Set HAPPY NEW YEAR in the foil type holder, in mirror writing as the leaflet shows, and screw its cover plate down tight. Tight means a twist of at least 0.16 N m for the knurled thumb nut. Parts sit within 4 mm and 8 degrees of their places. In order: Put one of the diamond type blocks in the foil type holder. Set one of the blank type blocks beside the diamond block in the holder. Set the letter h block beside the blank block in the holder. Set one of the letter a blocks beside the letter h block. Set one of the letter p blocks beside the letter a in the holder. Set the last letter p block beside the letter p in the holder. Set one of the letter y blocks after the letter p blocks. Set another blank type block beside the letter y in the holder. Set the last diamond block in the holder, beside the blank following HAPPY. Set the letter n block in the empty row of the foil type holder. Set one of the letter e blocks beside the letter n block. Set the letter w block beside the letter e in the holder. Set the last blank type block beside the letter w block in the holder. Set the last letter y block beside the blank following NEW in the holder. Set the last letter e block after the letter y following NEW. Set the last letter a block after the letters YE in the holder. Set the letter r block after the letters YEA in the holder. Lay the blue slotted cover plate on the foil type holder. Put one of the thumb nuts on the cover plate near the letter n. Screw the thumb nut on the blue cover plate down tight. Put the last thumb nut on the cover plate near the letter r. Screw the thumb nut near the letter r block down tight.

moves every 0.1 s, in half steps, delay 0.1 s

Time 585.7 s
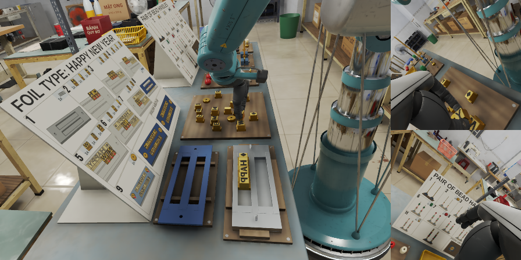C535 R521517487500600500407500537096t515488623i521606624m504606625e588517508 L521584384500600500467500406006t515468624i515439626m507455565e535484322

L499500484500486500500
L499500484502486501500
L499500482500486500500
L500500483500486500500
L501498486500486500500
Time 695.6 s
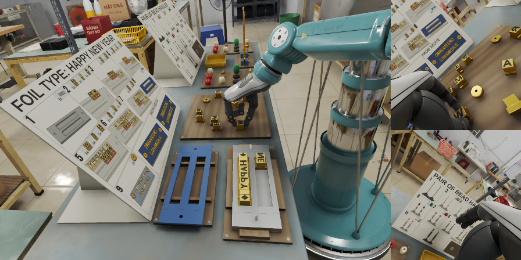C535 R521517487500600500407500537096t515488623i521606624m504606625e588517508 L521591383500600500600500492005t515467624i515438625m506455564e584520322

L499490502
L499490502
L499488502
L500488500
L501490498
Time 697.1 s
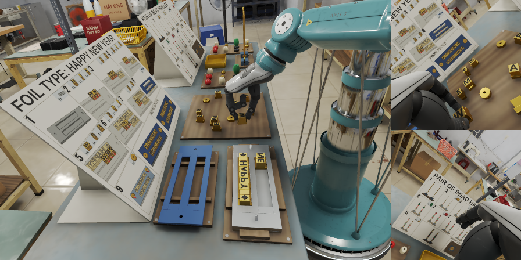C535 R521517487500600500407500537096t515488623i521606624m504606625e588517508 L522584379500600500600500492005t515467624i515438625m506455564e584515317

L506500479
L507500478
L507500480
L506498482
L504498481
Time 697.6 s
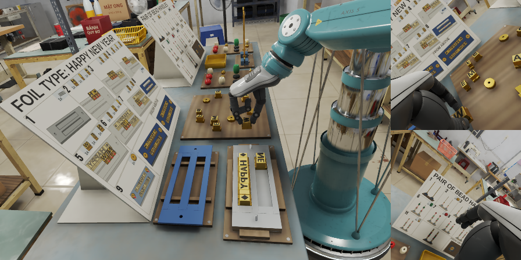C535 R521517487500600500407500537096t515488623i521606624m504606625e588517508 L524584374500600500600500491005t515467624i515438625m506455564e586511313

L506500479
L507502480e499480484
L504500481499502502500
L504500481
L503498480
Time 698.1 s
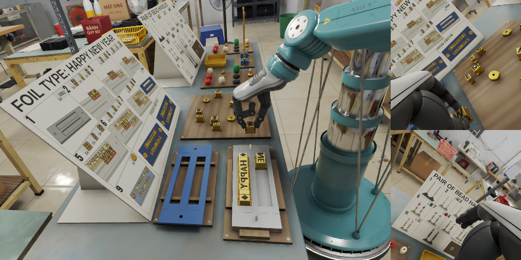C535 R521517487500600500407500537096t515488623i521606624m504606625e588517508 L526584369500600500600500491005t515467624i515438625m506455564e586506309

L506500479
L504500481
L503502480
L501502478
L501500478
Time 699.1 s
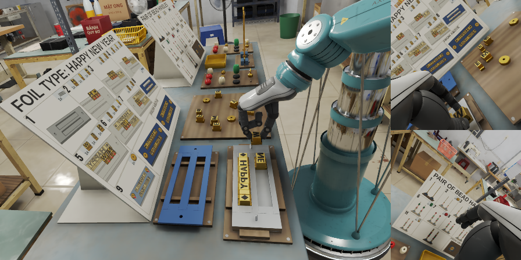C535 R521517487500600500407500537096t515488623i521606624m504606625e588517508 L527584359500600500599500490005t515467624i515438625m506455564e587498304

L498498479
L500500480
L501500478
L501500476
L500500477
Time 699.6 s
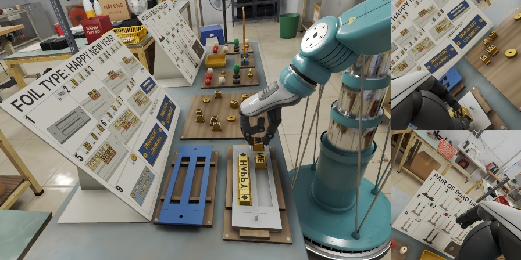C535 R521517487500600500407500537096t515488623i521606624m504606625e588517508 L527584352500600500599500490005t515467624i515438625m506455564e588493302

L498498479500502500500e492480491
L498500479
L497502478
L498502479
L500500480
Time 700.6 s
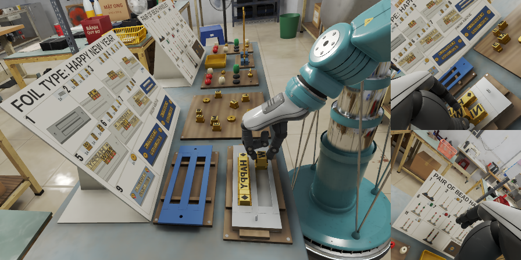C535 R521517487500600500407500537096t515488623i521606624m504606625e588517508 L526584341500600500599500489005t515467624i515438625m506455564e588486299

L498508486
L498510493
L497510498
L498508499
L500506500
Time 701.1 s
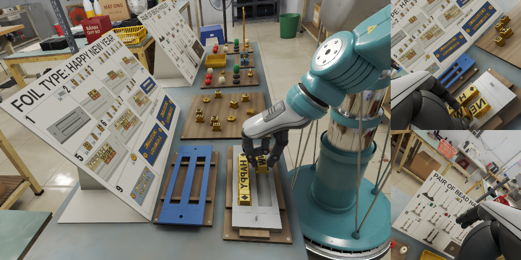C535 R521517487500600500407500537096t515488623i521606624m504606625e588517508 L526586338500600500599500489005t515467624i515438625m506455564e588488300

hold
L499502502
hold
L500500500
hold
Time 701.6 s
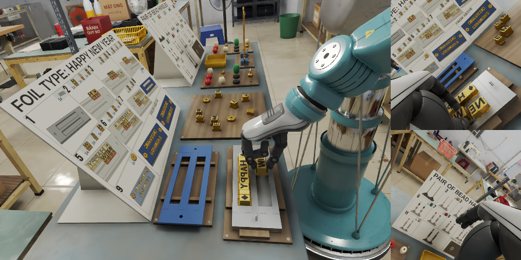C535 R521517487500600500407500537096t515488623i521606624m504606625e588517508 L526587338500600500599500489005t515467624i515438625m506455564e588489300

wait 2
L500500503500502500500
L500502503500502503500
L502502504499502504500
L502502504499502504500
L502502504
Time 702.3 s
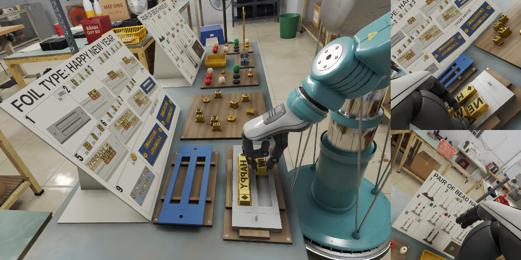C535 R521517487500600500407500537096t515488623i521606624m504606625e588517508 L526588339497600500599503487005t515467624i515438625m506455564e590490301

hold
L503500500
hold
hold
hold
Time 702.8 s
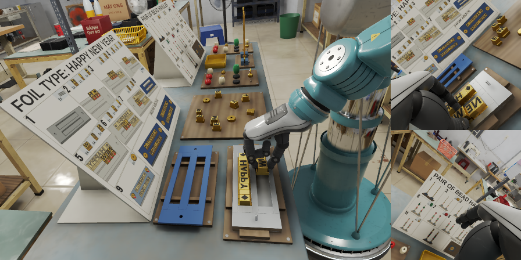C535 R521517487500600500407500537096t515488623i521606624m504606625e588517508 L526588339497600500599503487005t515466624i515438625m506455564e591490301

hold
L498502499
hold
L500504500
L502504501
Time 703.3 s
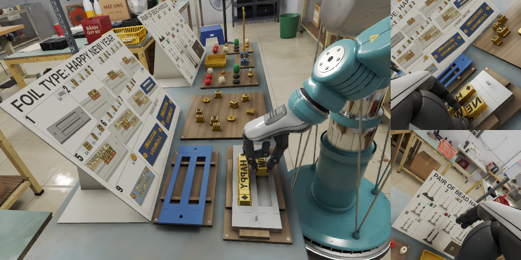C535 R521517487500600500407500537096t515488623i521606624m504606625e588517508 L526588339497600500599503487005t515466624i515438625m506455564e591491301

L502504501
hold
L499502502
hold
L500500503
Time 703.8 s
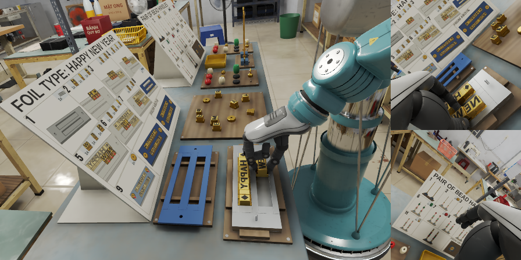C535 R521517487500600500407500537096t515488623i521606624m504606625e588517508 L526589339497600500599503487005t515466624i515438625m506455564e591492301

L500500503
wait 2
Lt500497499i500504499
Lt501500500i500501500
Lt500501500i500499500
Lt500501500i500498500
Lt500501500i500498500
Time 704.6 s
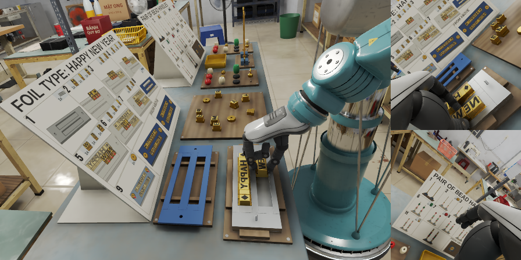C535 R521517487500600500407500537096t515488623i521606624m504606625e588517508 L526589340497600500599503487008t515468624i515436625m506455564e591492301

Lt500501500
Li500500499
Lt500502500i500501500m500500502
hold
Lt501502500m500502505
Lm500501504
Li499500500
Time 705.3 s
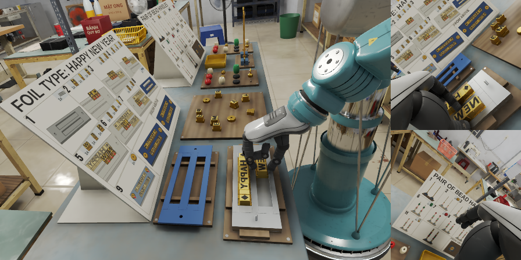C535 R521517487500600500407500537096t515488623i521606624m504606625e588517508 L526589340497600500599503487010t514471624i515435625m506456567e591492301

Li500499500m500500502
L500498500i500499500m500500502
L500496500i500501500m500500502
L500492500i500501500m500500502
L500488500m500500502
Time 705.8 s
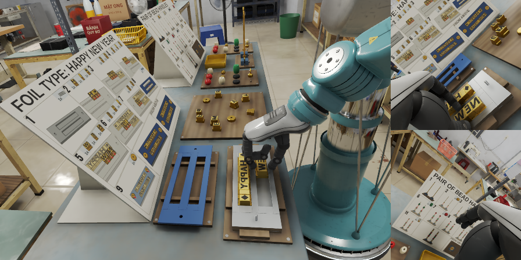C535 R521517487500600500407500537096t515488623i521606624m504606625e588517508 L526588340497600500599503487010t515471624i515435626m506457571e591491301

L500482500m500500502
L500478500m500500502e492478491
L502478501500502500500e492476491
L500480503500504500500e493478492
L500486507503508500500t500504500i500497500e489482494
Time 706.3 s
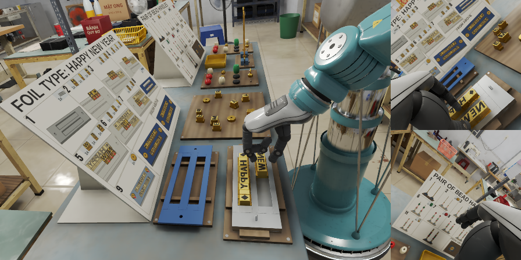C535 R521517487500600500407500537096t515488623i521606624m504606625e588517508 L526583340497600500599503486010t515471624i515435626m506457574e589486299

L498494516506514499500
L499498524508520499500
L501498528510524497500
L503498530511528496500
L502500534512528494500
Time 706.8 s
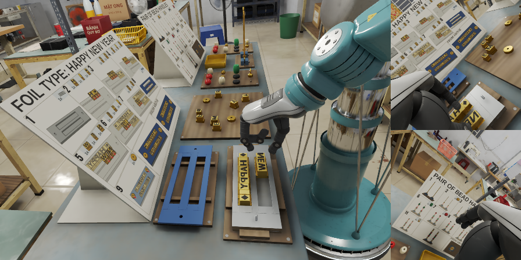C535 R521517487500600500407500537096t515488623i521606624m504606625e588517508 L527582346499600506595503470016t515475624i515432626m506457574e586483298

L499502534512528494500
L500502533509528494500
L500500533509528494500
L499500534510528493500
L499502534510526493500
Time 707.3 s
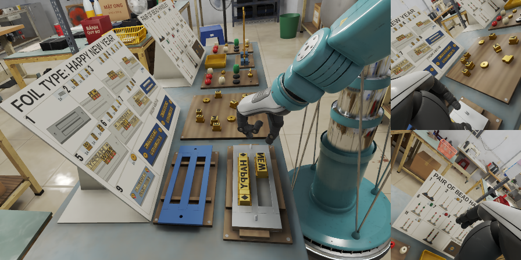C535 R521517487500600500407500537096t515488623i521606624m504606625e588517508 L527582356508598516583502445016t515475624i515432626m506457574e572480300

L498502533509524492500
L499500532508524493500
L497498528508522493500
L500498527506522492500
L500498527506522492500e469504514
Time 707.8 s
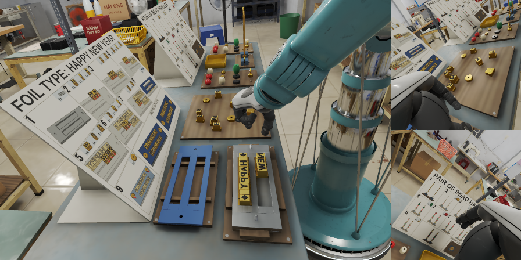C535 R521517487500600500407500537096t515488623i521606624m504606625e588517508 L527582364518596520571501430016t515475624i515432626m506457574e562480303

L500498533507524490500e476514515
L502500534506526489500
L499500534506528489500
L499500534506528489500
L498500533506528489500
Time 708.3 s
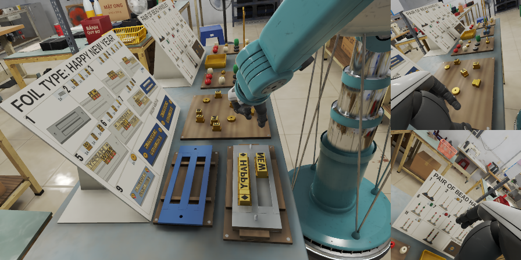C535 R521517487500600500407500537096t515488623i521606624m504606625e588517508 L528582373532593519550500414016t515475624i515432626m506457574e554484308

L498500533506528489500
L498502533506526489500
L499502534504526488500
L501500536502528487500
L500500537501528488500
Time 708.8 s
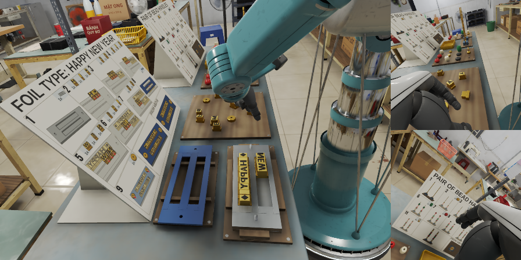C535 R521517487500600500407500537096t515488623i521606624m504606625e588517508 L528582382546588513527500404016t515475624i515432626m506457574e547493316

L500502537503526490500
L500502537502526487500
L500500537501528488500
L498500539501528488500
L500500537500526487500
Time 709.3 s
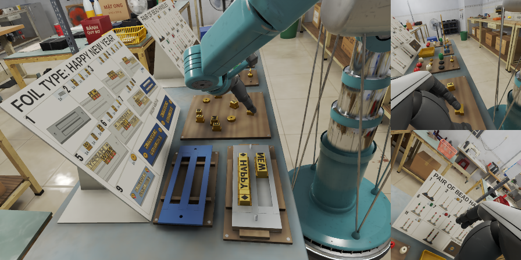C535 R521517487500600500407500537096t515488623i521606624m504606625e588517508 L528582391557582501502500400016t515475624i515432626m506457574e539501329

L502500537500526487500
L502500537498528489500
L502502534497526490500
L498504529497522490500
L497510520498516493500
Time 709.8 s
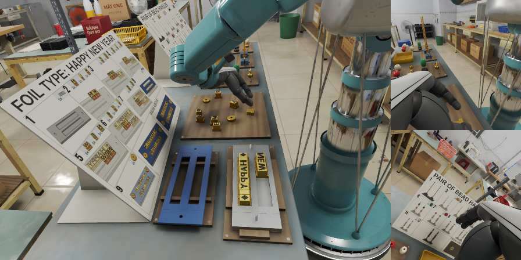C535 R521517487500600500407500537096t515488623i521606624m504606625e588517508 L529582399563576487481499402016t515475624i515432626m506457574e534505343

L498518513498510496500
L497522508501506498500
L496524505
L499522502500500500500
L500518500
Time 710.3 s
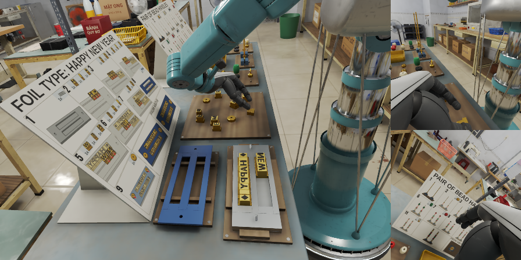C535 R521517487500600500407500537096t515488623i521606624m504606625e588517508 L528587402565574483474500403016t515475624i515432626m506457574e532509355

L501512498
L500506500
L500502500
hold
hold
L500502500
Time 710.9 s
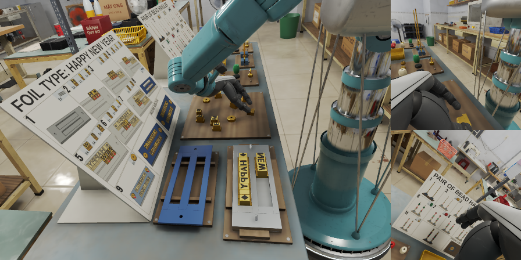C535 R521517487500600500407500537096t515488623i521606624m504606625e588517508 L528589402565574482474500403016t515475624i515432626m506457574e533511357

hold
L500504503
L502508501
L502510501
L500512500
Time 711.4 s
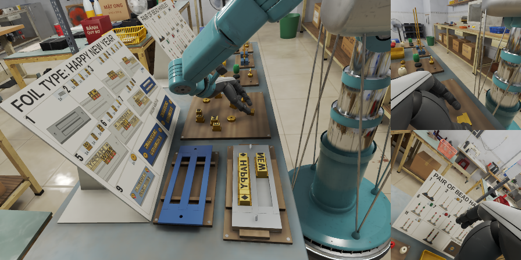C535 R521517487500600500407500537096t515488623i521606624m504606625e588517508 L528591402565574482474500403016t515475624i515432626m506457574e533511359

L500512500
L502510501
L502508501
L500506500
L499504502
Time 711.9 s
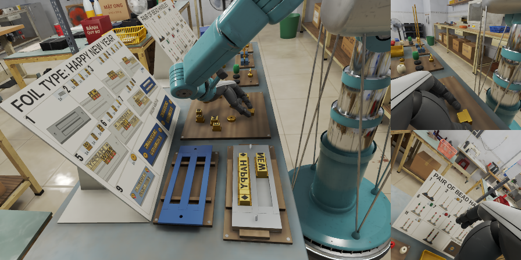C535 R521517487500600500407500537096t515488623i521606624m504606625e588517508 L529593402565574482474500403016t516475624i515432626m506457574e533513362

L500500500
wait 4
Lt499499500
hold
hold
L498500499t500496500i500503500
Lt500494500i500505500
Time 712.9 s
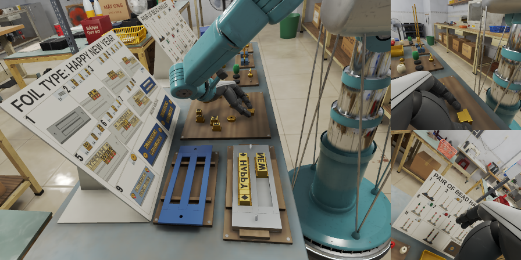C535 R521517487500600500407500537096t515488623i521606624m504606625e588517508 L529593402565574482474500403015t515475625i515432626m506457574e533513361

Li500505500
Lt499495500i500506500
Lt499495500i500506500
Lt499497500i500504500
Lt500496498i501504498
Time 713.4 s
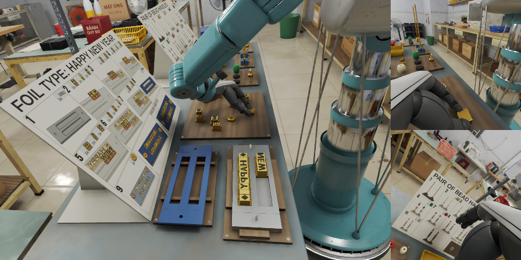C535 R521517487500600500407500537096t515488623i521606624m504606625e588517508 L528593402565574482474500403006t515469625i515439626m506457574e533513361

Lt500495498i501505498m500500497
Lt500496498i501504498
Lm500500497
Lm500500497
hold
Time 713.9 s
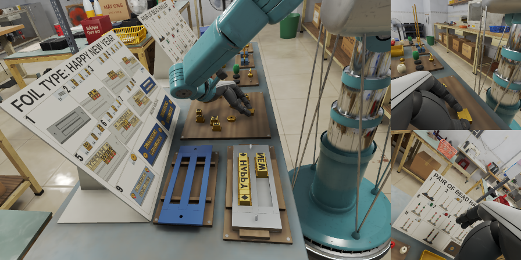C535 R521517487500600500407500537096t515488623i521606624m504606625e588517508 L528593402565574482474500403006t515469624i516439625m506456570e533513362

hold
L500500500500500503500
L502498501
L503498500502500507500
L501498498503500510500
L501498498503500512500
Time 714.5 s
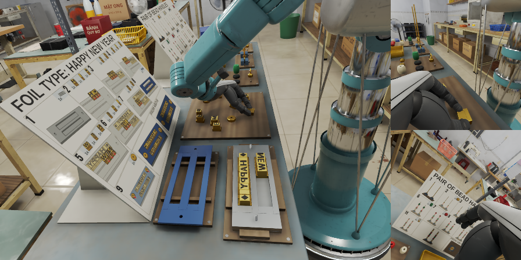C535 R521517487500600500407500537096t515488623i521606624m504606625e588517508 L529593402562577483474500403006t515469624i516439625m506457569e533512357

L503496500505500514500
L503496500507500518500
L503494500507500520500
L506494499506500522500
L507496498508500523500
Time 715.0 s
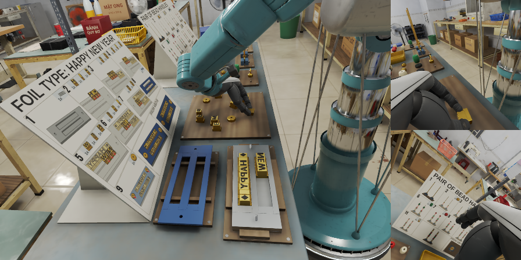C535 R521517487500600500407500537096t515488623i521606624m504606625e588517508 L529592402549586487474500404006t515469624i516439625m506457569e535508345

L508496496509500522500
L507494498507498520500
L507494498507498520500
L507498498507500520500
L505498496507500520500
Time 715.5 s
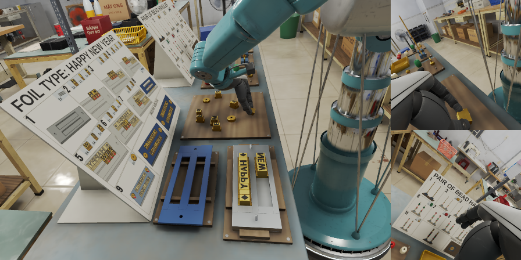C535 R521517487500600500407500537096t515488623i521606624m504606625e588517508 L530592402533594492474501403006t515469624i516439625m506457569e537505336

L507498498508500523500t501496499i500503499
L507498498508500523500
L507498498507500520500
L508498496507500520500
L510498497506500522500
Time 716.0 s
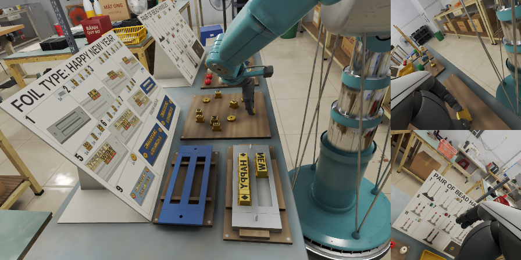C535 R521517487500600500407500537096t515488623i521606624m504606625e588517508 L531591401511599499474502404006t516469624i516439625m506457569e541501327

L508498499506500522500
L506500499507500520500
L506500499507500520500
L507500498506500522500
L508500499508500523500
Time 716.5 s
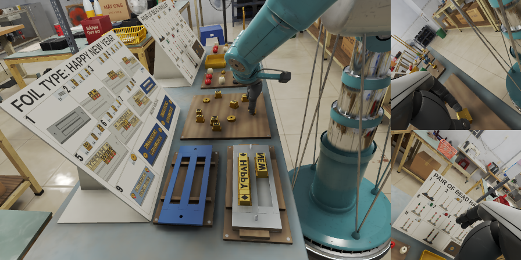C535 R521517487500600500407500537096t515488623i521606624m504606625e588517508 L532591401493600505473503404006t516469624i516439625m506457569e544499323

L508502499508500523500
L508500499506500522500
L508500499507500520500
L507502498507500520500
L506502495508502523500
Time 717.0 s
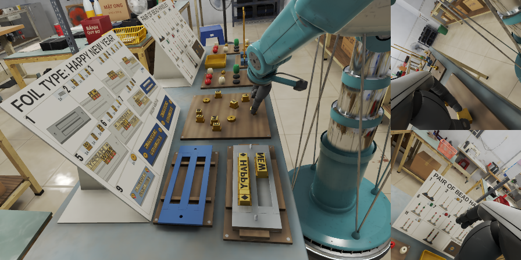C535 R521517487500600500407500537096t515488623i521606624m504606625e588517508 L533591401472595512473504404006t516469624i516439625m506457569e552501318

L508502496508500523500
L507504498506500522500
L507504498506500522500
L508504496506500522500e569526491
L507504498508500523500e572528494
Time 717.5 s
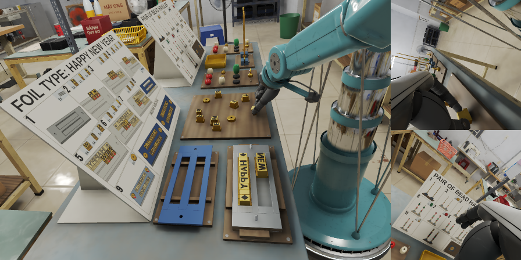C535 R521517487500600500407500537096t515488623i521606624m504606625e588517508 L534591400455588517472504404006t516469624i516439625m506457569e563506315

L505504496508500523500
L504504498506500519500
L506504499504500518500
L503502500504498515500
L504502498503498512500
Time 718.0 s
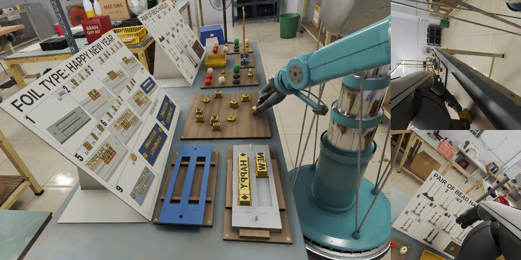C535 R521517487500600500407500537096t515488623i521606624m504606625e588517508 L535591400440577522470504405006t516468624i516439625m506457569e578511314

L501502498502500507500
L502502501502500504500
L500502500500500503500
hold
L500500500
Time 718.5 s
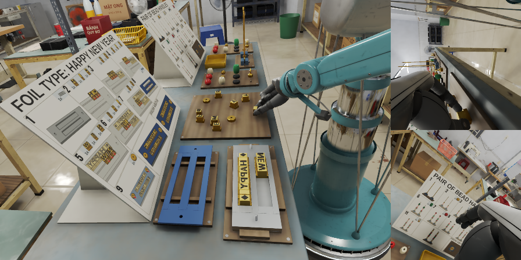C535 R521517487500600500407500537096t515488623i521606624m504606625e588517508 L536592400434572523471504404006t516468624i516439625m506457569e583513315

hold
Lt500497500
Lt500499500i500501500
Lt500501500i500499500
Lt500501500i500498500
Lt500502500i500498500
Lt500503500i500497500
Lt501504500i500496500
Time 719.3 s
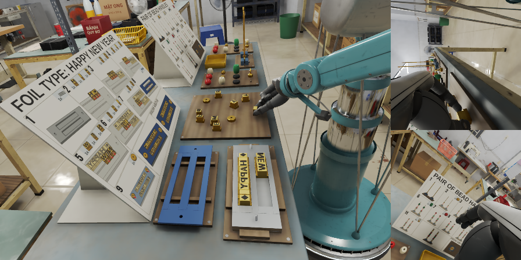C535 R521517487500600500407500537096t515488623i521606624m504606625e588517508 L536592400434572523471504404008t515470624i516437625m506457569e583513315

Lt500503500i500495500m500500502
Lt500502500
Lt499502500m500500502
Lm500500502
L499500502498500496500m500500502
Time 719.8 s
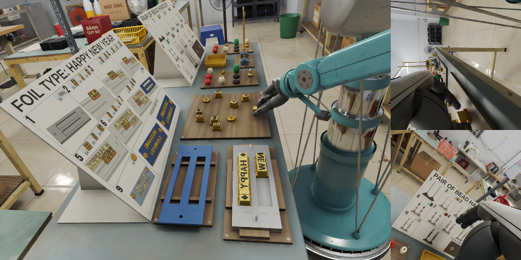C535 R521517487500600500407500537096t515488623i521606624m504606625e588517508 L536592400434572523471504404016t515474624i516432625m506457571e583513315

L499498502498500493500m500500502
L497498500497500488500m500500502e484494498
L497496500495500484500e477492498
L496494502492500477500e467490498
L494494501490500473500
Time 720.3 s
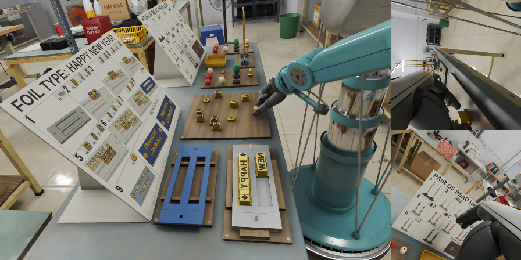C535 R521517487500600500407500537096t515488623i521606624m504606625e588517508 L535591400444581520471504404016t515475624i516431625m507457574e577511314

L493494502490500470500
L493494502490500470500
L495494504489502472500
L494496501489502472500
L493498502492500471500
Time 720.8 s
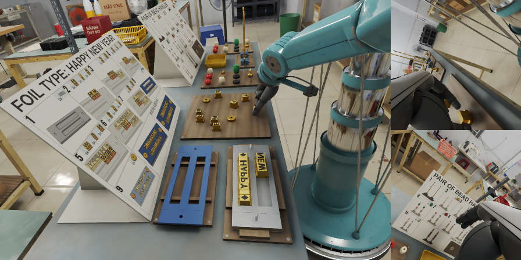C535 R521517487500600500407500537096t515488623i521606624m504606625e588517508 L535590400468594511471502404016t515475624i516431625m507457574e565508316

L492498501492500471500
L493498502490500470500
L495498504489500472500
L495498504491500476500
L494500501493500480500
